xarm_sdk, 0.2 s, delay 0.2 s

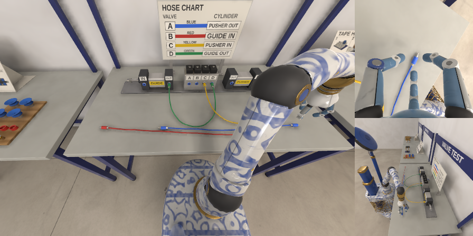R 365 -443 87, 4 -33 -94, -100 2 -5, 44, tips 0 -30 147, 26 15 147, -26 15 146. Base. Head 0 53. Camera 15 151 505, 61 0 -79, 0 -100 0
arm.set_servo_cartesian([365.1, -443.1, 87.4, -176.8, -19.2, -92.2])
arm.set_gripper_position(266)
arm.move_thumb(0.0, -30.1, 146.7)
arm.move_index(26.2, 15.0, 146.7)
arm.move_middle(-26.2, 15.2, 146.5)
base.move(0.0, 0.0, 0.0)
head.move(0.0, 52.6)

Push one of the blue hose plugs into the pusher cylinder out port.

arm.set_servo_cartesian([362.3, -445.1, 86.0, -176.9, -19.2, -93.4])
arm.move_thumb(0.0, -30.2, 147.0)
arm.move_index(26.3, 15.0, 146.7)
arm.move_middle(-26.3, 15.2, 146.4)
